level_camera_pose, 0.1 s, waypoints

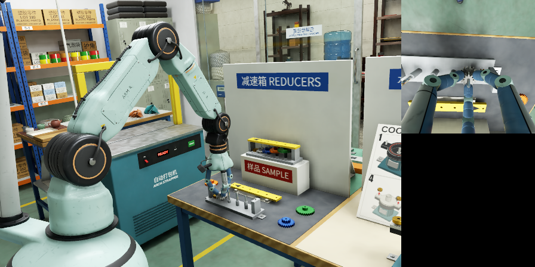R 29 505 1115, 0 100 0, -28 0 96, 21, tips 0 -17 147, 15 9 146, -18 11 147. Base. Camera 553, -2 25 97, 100 9 0
R507626529500600500472500596021t500500500i500500500m500500500 B500500500

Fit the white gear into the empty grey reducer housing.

R509617527500600500472500596039t500489500i508504500m493504500
